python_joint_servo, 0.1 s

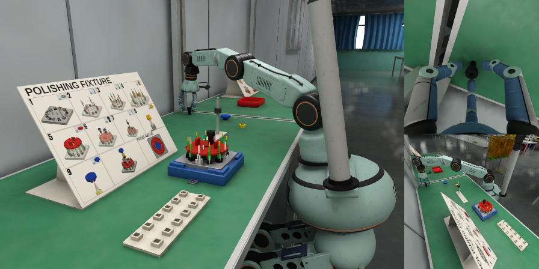R joints 31 54 28 6 80 -116, 610 -356 38, 10 -6 -99, 9 99 -6, 42, tips 0 -29 146, 26 14 147, -25 14 146. Torso joints 102. Base. Camera -66 1028 347, 38 -88 -29, -92 -40 0
arm.servo_j([0.537, 0.949, 0.486, 0.109, 1.395, -2.019])
arm.gripper.move(0.042)
arm.move_thumb(0.000, -0.029, 0.146)
arm.move_index(0.026, 0.014, 0.147)
arm.move_middle(-0.025, 0.014, 0.146)
torso.move(0.102)
base.move(0.000, 0.000, 0.000)

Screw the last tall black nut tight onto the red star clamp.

arm.gripper.move(0.033)
arm.move_thumb(0.000, -0.025, 0.146)
arm.move_index(0.022, 0.012, 0.147)
arm.move_middle(-0.021, 0.012, 0.146)
